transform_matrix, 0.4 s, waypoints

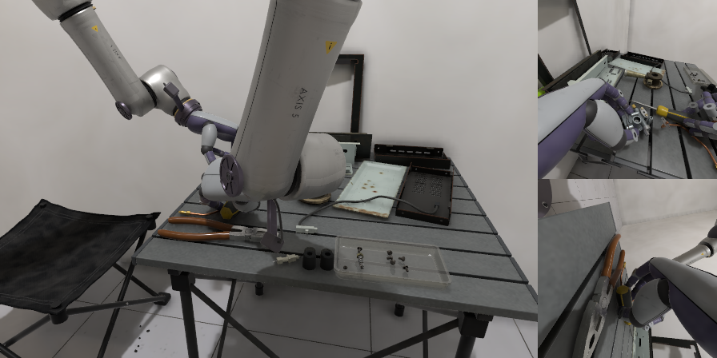R 515 -48 17, 56 45 -70, -48 86 17, 23, tips 16 33 136, 25 77 138, 6 69 138, -11 30 84. L 602 62 22, -30 -55 -78, -88 48 0, 30, tips 18 -30 136, 25 -74 137, 6 -79 138, -11 -28 70. Camera 145 -487 320, 66 63 -40, 69 -72 -1
right matrix: -0.675 -0.480 0.560 0.515 -0.239 0.861 0.449 -0.048 -0.698 0.169 -0.696 0.017; gripper: 0.023; thumb: 0.016 0.033 0.136; index: 0.025 0.077 0.138; middle: 0.006 0.069 0.138; ring: -0.011 0.030 0.084
left matrix: -0.375 -0.878 -0.297 0.602 -0.686 0.478 -0.548 0.062 0.623 -0.001 -0.782 0.022; gripper: 0.030; thumb: 0.018 -0.030 0.136; index: 0.025 -0.074 0.137; middle: 0.006 -0.079 0.138; ring: -0.011 -0.028 0.070

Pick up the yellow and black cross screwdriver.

right matrix: -0.677 -0.479 0.559 0.516 -0.245 0.863 0.443 -0.050 -0.695 0.163 -0.701 0.020; gripper: 0.007; thumb: 0.017 0.042 0.134; index: 0.024 0.072 0.137; middle: 0.005 0.059 0.134; ring: -0.011 0.028 0.075
left matrix: -0.373 -0.877 -0.302 0.600 -0.688 0.480 -0.545 0.061 0.623 0.005 -0.782 0.018; gripper: 0.015; thumb: 0.014 -0.051 0.130; index: 0.025 -0.067 0.136; middle: 0.005 -0.063 0.132; ring: -0.011 -0.028 0.071
